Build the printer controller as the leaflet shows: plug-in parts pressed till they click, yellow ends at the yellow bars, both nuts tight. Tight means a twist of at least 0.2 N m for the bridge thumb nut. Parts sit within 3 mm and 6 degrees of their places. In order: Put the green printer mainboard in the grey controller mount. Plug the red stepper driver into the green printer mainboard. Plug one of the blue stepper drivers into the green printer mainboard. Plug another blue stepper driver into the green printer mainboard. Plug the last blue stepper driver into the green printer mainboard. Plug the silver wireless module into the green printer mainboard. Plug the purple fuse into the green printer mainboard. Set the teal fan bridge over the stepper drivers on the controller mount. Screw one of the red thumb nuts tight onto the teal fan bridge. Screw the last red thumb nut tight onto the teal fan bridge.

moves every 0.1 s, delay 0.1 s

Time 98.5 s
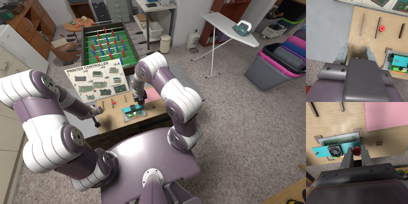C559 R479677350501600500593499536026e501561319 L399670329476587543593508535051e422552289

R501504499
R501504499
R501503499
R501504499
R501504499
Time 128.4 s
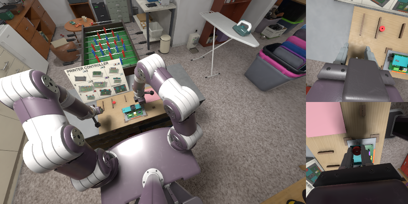C559 R479682349500600500521500402026e500564321 L399670329476587543593508535051e422552288

R501499499500555501500
R501499499499555501500
R500499499499555501500
R501499499499555501500
R501499499499555501500
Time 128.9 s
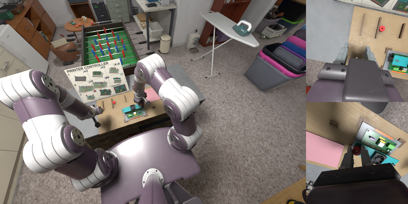C559 R479682349500600500434500425026e500564321 L399670329476587543593508535051e422552288

R501499499499554501500
R500499499499555501500
R500499499499555501500
R500499499499555501500
R501499499500555501500
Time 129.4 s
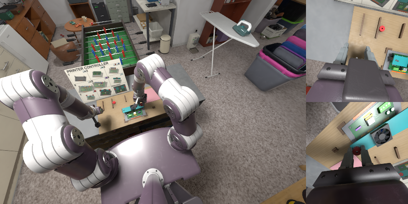C559 R479682349501600500402501518026e499564322 L399670329476587543593508535051e422552288

R501499499500556501500
R500499499500555501500
R500499499500555501500
R501499499500555501500
R501499499500555501500
